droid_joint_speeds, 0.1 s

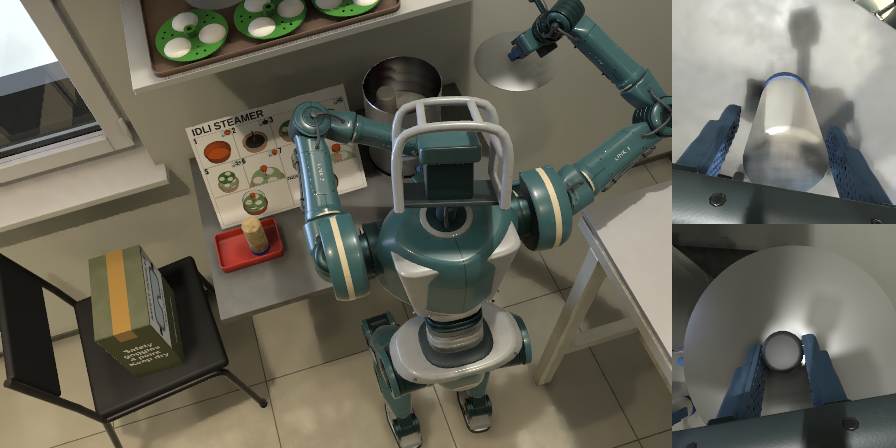R joints 114 71 -79 105 -81 91 -164, 465 -326 337, 47 18 -86, 37 -93 0, 31. L joints 107 0 -106 113 -81 69 127, 278 -60 79, 0 0 -100, -31 95 0, 70. Torso joints 354. Base. Camera -614 245 1491, 53 -3 -84, -22 -97 -11

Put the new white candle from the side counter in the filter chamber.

[0.00, 0.00, 0.00, -0.01, 0.00, 0.00, 0.00, 1.00, -0.05, 0.00, 0.01, -0.08, 0.08, 0.03, -0.11, 0.73, 0.000, 0.000, 0.000, 0.00]
